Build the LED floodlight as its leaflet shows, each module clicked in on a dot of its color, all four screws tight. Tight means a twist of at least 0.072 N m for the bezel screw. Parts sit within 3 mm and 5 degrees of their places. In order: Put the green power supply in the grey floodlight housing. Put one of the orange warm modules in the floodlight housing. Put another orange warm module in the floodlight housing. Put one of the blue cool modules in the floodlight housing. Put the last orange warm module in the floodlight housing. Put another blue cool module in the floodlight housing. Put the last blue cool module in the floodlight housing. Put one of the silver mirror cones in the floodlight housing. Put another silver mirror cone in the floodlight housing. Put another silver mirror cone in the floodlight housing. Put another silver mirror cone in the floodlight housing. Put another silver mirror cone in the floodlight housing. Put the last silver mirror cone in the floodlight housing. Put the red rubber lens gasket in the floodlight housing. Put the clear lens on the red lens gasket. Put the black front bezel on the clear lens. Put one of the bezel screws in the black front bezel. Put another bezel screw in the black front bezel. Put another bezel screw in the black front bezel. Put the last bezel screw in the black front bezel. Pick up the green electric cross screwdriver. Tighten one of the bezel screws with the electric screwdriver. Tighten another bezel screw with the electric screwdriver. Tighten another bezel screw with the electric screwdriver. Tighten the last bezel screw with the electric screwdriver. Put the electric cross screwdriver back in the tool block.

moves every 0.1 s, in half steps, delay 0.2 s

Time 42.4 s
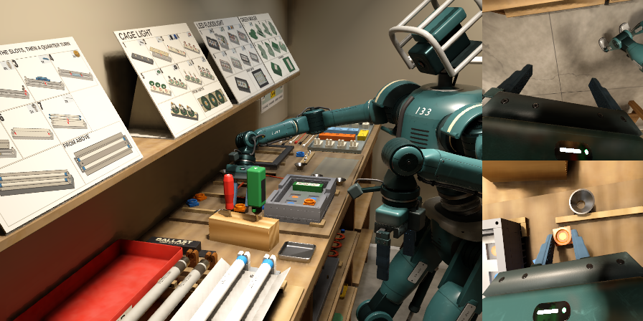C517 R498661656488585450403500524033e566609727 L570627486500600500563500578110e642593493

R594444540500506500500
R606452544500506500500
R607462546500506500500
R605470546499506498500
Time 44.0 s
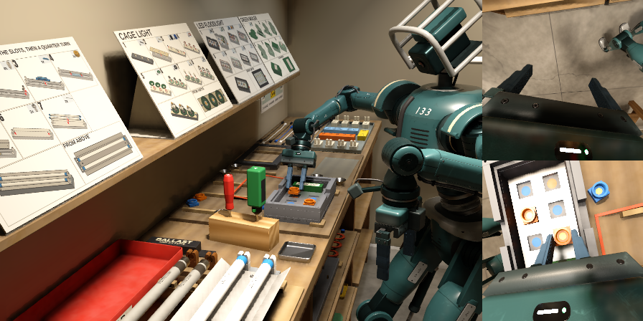C517 R543656676482585451406499535033e604596757 L570627486500600500563500578110e642593493

R502506499500498500500
R504512499
R502516499
R502514501
R500512500
R500512500
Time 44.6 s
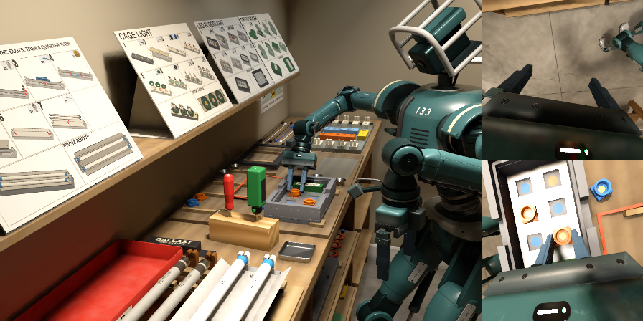C517 R544658676482585451406499534033e604596757 L570627486500600500563500578110e642593493

hold
hold
R500500500
hold
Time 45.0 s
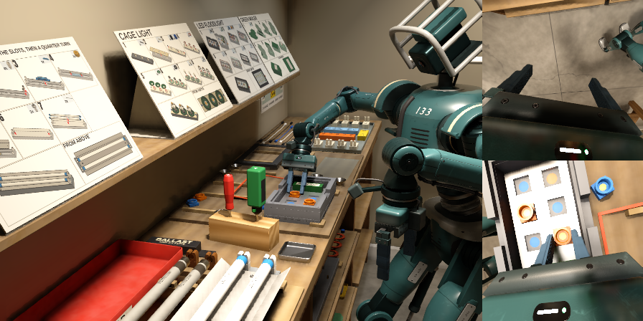C517 R544660676482585451406499534033e604596757 L571627486500600500563500578110e642593493

hold
hold
R500500500499500502514
R500500500499500502508
hold
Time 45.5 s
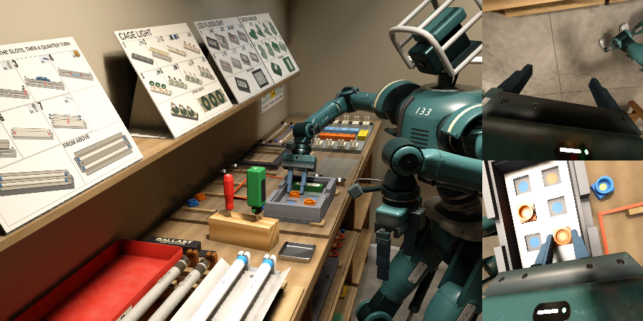C517 R544660676482585451406500534033e603596757 L570627486500600500563500578110e642593493

hold
hold
hold
R500498500
